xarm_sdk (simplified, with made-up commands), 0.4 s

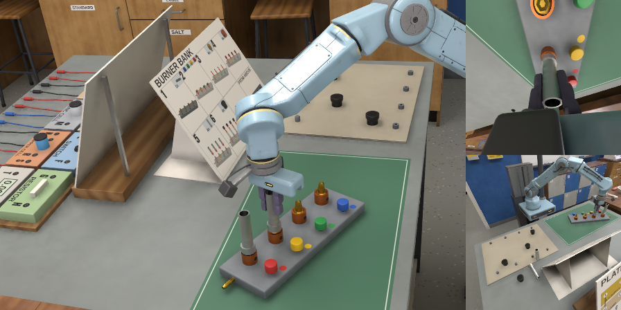R 582 336 110, 0 0 -100, -93 36 0, 20. Base. Camera 262 1320 860, 31 -80 -52, -95 -30 -11
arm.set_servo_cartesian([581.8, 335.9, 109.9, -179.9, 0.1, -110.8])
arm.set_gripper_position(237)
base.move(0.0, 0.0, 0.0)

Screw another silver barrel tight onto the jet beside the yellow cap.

arm.set_servo_cartesian([579.4, 333.5, 109.9, -180.0, 0.1, -128.7])
arm.set_gripper_position(122)
